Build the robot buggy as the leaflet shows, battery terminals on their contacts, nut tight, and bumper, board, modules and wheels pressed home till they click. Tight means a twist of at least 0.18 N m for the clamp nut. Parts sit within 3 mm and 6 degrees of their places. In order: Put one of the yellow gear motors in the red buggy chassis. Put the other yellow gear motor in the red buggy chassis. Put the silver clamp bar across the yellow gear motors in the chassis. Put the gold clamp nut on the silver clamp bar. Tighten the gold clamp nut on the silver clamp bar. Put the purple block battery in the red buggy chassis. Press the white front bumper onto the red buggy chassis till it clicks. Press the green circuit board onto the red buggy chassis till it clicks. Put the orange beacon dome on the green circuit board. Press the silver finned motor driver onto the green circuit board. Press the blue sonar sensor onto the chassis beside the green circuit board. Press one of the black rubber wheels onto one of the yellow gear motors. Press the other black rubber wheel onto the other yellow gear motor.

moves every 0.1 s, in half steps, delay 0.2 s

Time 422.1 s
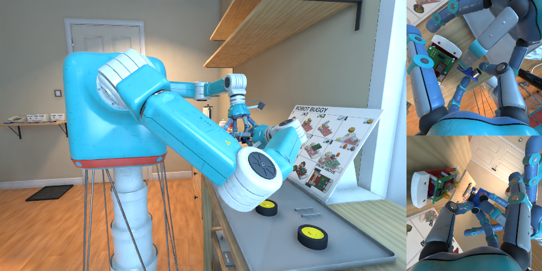C510 R543538447461524589516407532010t500489623i577500621m500513623r424500621e521536342 L537536447509597477535475410028t500521624i596500609m500479623r408500612e498490523

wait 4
Lt500494499m500505500
hold
Lt500494500m500505500
Lt500495500m500505500
Lt500496500m500505500
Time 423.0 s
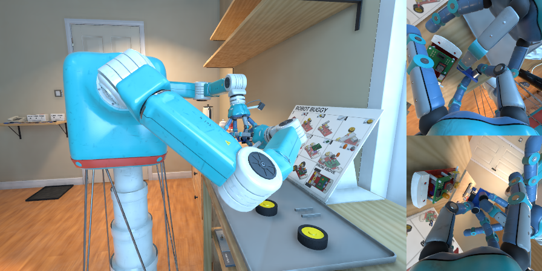C510 R543538447461524589516407532010t500489623i577500621m500513623r424500621e521536342 L537536447509597477535475410019t500515623i596500609m500483623r408500612e498490523

Lt500495500m500505500
L498496499t500498499m500504498
Lt500493496i498500501m500511494r497500498
Lt500488493i496500504m500518489r501500500
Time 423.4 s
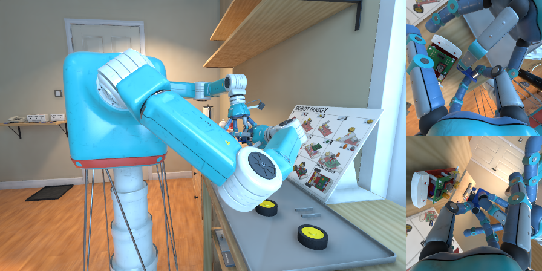C510 R543538447461524589516407532010t500489623i577500621m500513623r424500621e521536342 L537536447509597477535475410014t500513624i596500609m500486624r408500612e498490523

Lt500486492i495500504m500519488r503500502
Lt500486492i495500504m500519489r505500504
Li495500504r505500504
Li495500504r506500504
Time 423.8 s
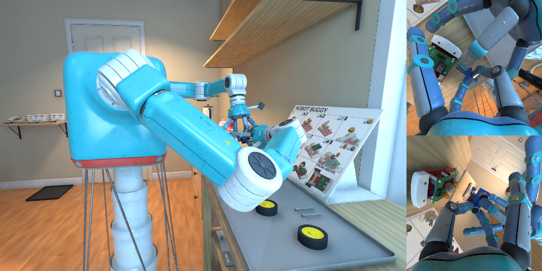C510 R543538447461524589516407532010t500489623i577500621m500513623r424500621e521536342 L537536447509597477535475410012t500512623i592500612m500487623r410500613e498490523

Li494500504
Li494500504r504500503
Li495500503r505500503
Li495500503
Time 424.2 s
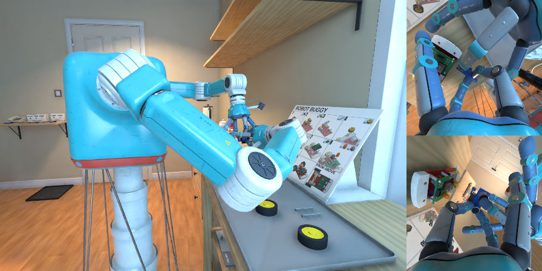C510 R543538447461524589516407532010t500489623i577500621m500513623r424500621e521536342 L537536447509597477535475410012t500512623i585500617m500487623r416500618e498490523

Li495500503r501500501
Lr501500500
hold
Lr500500499
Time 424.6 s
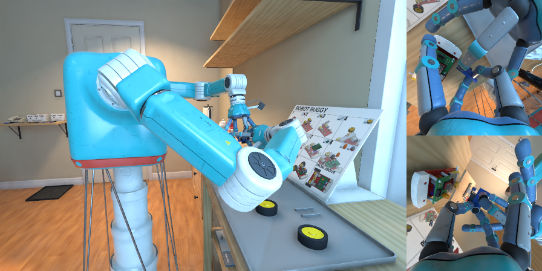C510 R543538447461524589516407532010t500489623i577500621m500513623r424500621e521536342 L537536447509597477535475410012t500512623i580500620m500487623r418500619e498490523

Rt500505497m500492496 Li499500500r502500501
Rt500499500m500499500 Lr504500502
Rt500498500m500501500
Rt500498500m500503500 Li498500501
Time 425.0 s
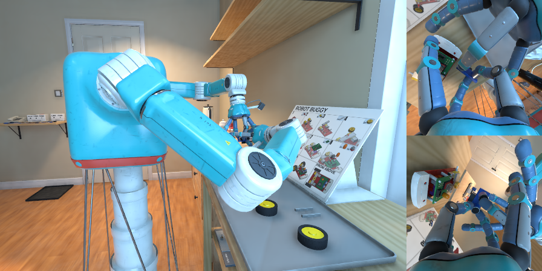C510 R543538447461524589516407532012t500488623i577500621m500513623r424500621e521536342 L537536447509597477535475410012t500512623i578500621m500487623r421500620e498490523

Rt500497500m500504500
Rt500494500i505500497m500507500r494500497
Rt500494500i511500494r489500494
Ri514500491m500504500r485500491
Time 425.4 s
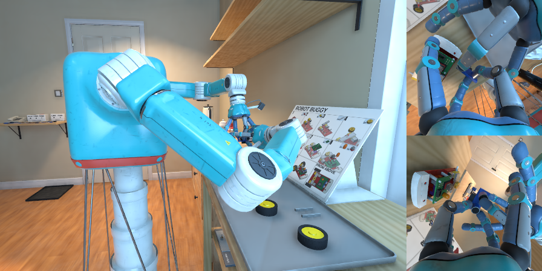C510 R543538447461524589516407532019t500484623i578500621m500517623r424500621e521536342 L537536447509597477535475410012t500512623i577500621m500487623r423500622e498490523

Ri513500491r488500493
Rt500499500i508500493r492500495
Ri507500494r494500496
Rr495500496
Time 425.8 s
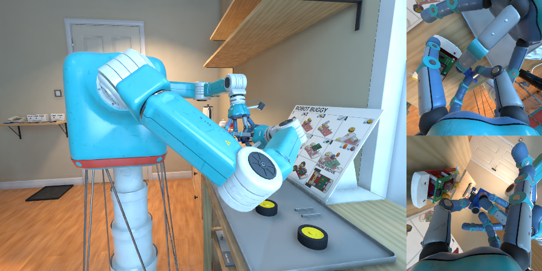C510 R543538447461524589516407532027t500480623i591500613m500521623r409500613e521536342 L537536447509597477535475410012t500512623i577500622m500487623r424500622e498490523

hold
hold
R500496496i503500497r499500499
R503494490
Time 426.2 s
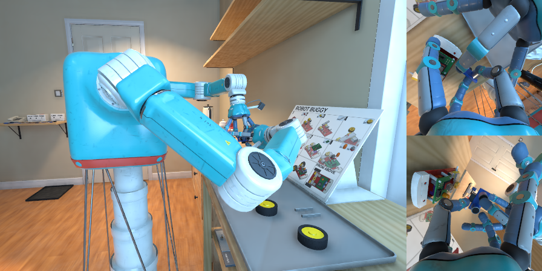C510 R543538447461524589516407532028t500480623i594500610m500521623r405500610e521536342 L537536447509597477535475410012t500512623i577500622m500487623r424500622e498490523

R505492485
R507492481i503500497
R510492476
R511492474r498500498e503488481
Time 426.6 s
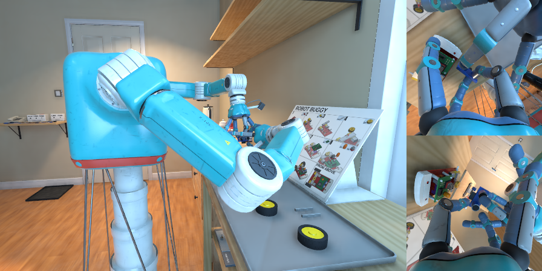C510 R544537444461524589516407532028t500480623i594500611m500521623r405500610e521536340 L537536447509597477535475410012t500512623i577500622m500487623r424500622e498490523

R508496479493500496500
R506500483484500492500
R505502485481500493500
R505504485481500493500
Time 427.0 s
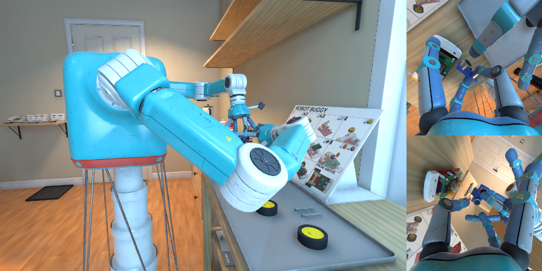C510 R547537439462530588514408537028t500480623i594500611m500521623r405500610e522532336 L537536447509597477535475410012t500512623i577500622m500487623r424500622e498490523

R504504487480500490500
R504504487480500490500
R503502488484500492500
R503502488487500494500
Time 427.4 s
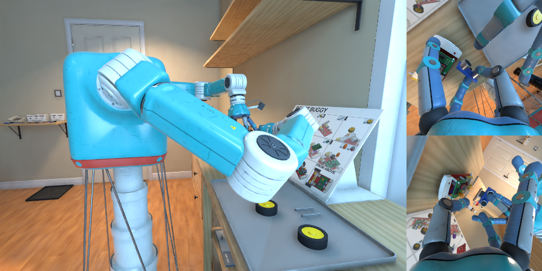C510 R548539436464545582509414551028t500480623i594500611m500521623r405500610e525526334 L537536447509597477535475410012t500512623i577500622m500487623r424500622e498490523

R502500492491500496500
R500500496495500497500
R499498497496500498500
hold
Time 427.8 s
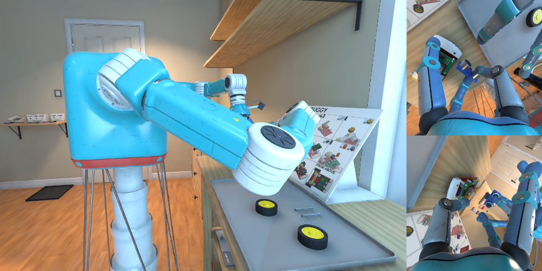C510 R549540434466552579506418557028t500480623i594500611m500521623r405500610e526523333 L537536447509597477535475410012t500512623i577500622m500487623r424500622e498490523

hold
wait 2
L503500504502498501500
L507504508504496502500
L509506513507496504500
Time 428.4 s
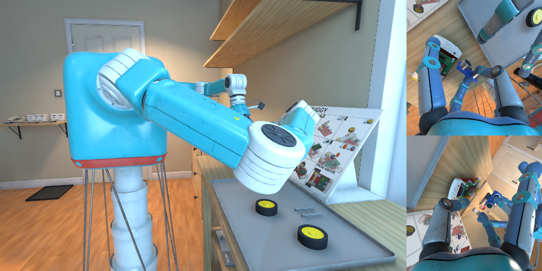C510 R549540434466552578506418557028t500480623i594500611m500521623r405500610e527523333 L537536448509597477536475410012t500512623i577500622m500487623r424500622e498490523

L512510517511494505500
L514512520513494506500
L515512523513494506500
L516512526513492506500
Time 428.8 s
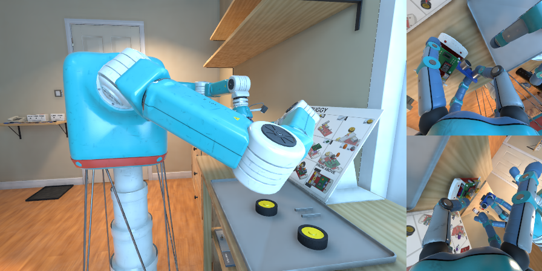C510 R549540434466552578506418557028t500480623i594500611m500521623r405500610e527523333 L540539451506599485540483410012t500512623i577500622m500487623r424500622e499490521

L516514526514492507500
L517514524514492507500
L516516521513494504500
L513522515510496503500
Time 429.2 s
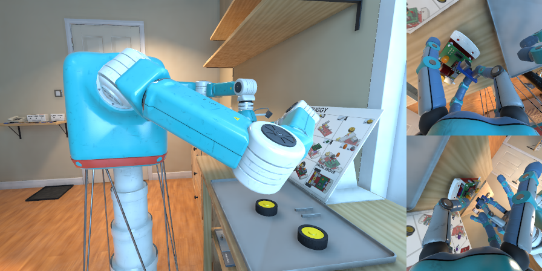C510 R549541434466552578506418557028t500480623i594500611m500521623r405500610e527523333 L544543457501600495546495411012t500512623i577500622m500487623r424500622e500489518

L508528511
L505528507
L503524504500500500500
L502518501
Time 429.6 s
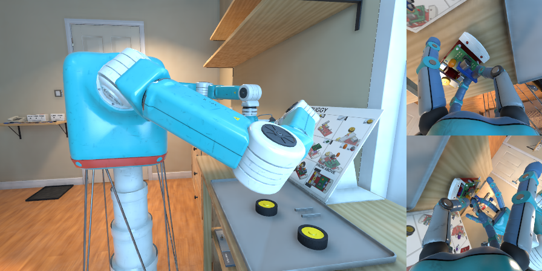C510 R549540434466552578506418557028t500480623i594500611m500521623r405500610e527523333 L547549460500600499548499412012t500512623i577500622m500487623r424500622e500492516

L502510501
L500502500
hold
L498498499
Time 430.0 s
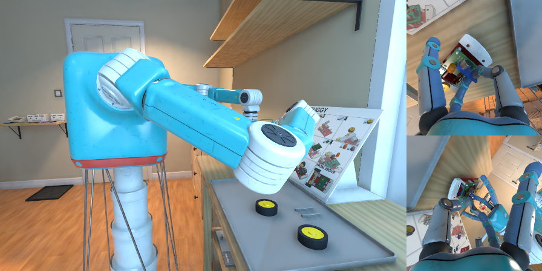C510 R549540434466552578506418557028t500480623i594500611m500521623r405500610e527523333 L547553460500600499548500412012t500512623i577500622m500487623r424500622e500493515

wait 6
L497498501
L497500501
L497502501
L497504501
L496504503
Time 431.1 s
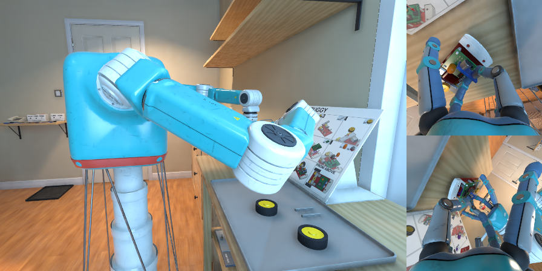C510 R549540434466552578506418557028t500480623i594500611m500521623r405500610e527523333 L547553461500600499548499412012t500512623i577500622m500487623r424500622e500494516

L496504505498498499500
L496502503t500486492i499500500m500518490r501500500
L497500501501500498500
hold
